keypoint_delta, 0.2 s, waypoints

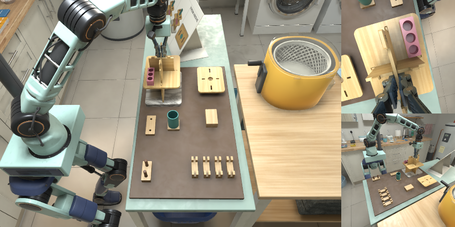R -78 748 892, 0 100 0, -100 0 2, 5. Base. Camera 953, -4 79 61, 100 5 0

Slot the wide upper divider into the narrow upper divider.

R500502500516500498484500498 B500500500
